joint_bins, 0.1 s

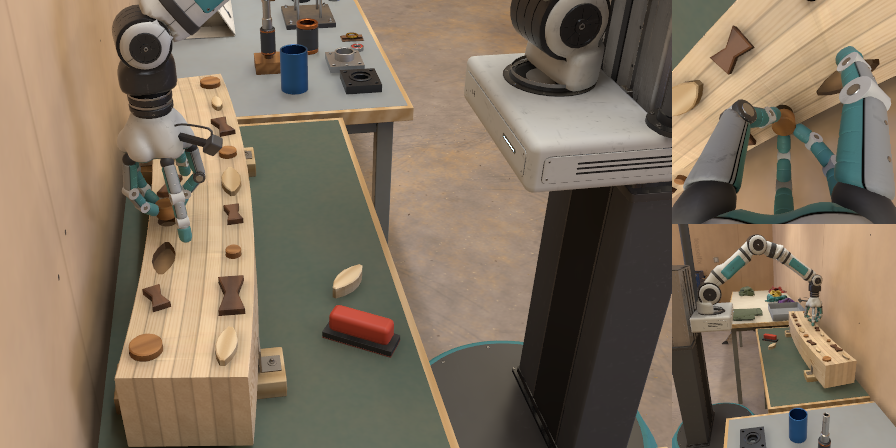R joints -9 42 83 0 55 9, 673 99 182, 0 0 -100, 100 0 0, 24, tips 0 -20 146, 89 -29 145, 11 16 146, -12 16 146, -90 -29 145. Torso joints 695. Base. Camera 580 1144 826, -13 -82 -56, -99 15 0

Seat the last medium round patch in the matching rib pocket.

128 129 127 128 128 128 15 128 128 128 128 128 128 128 128 128 128 128 128 128 128 128 128 128 128 128
